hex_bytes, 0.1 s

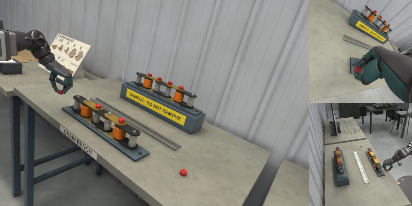R -347 367 927, 0 100 0, 93 0 38, 15, tips 15 30 122, 23 59 122, 5 60 123, -8 28 68, -17 30 58. Base. Camera 1311, 7 35 94, 98 -21 0

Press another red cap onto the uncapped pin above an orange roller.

71E8DA7928037FE788FFF8008008008008008008008008008018057EA800800800800800800
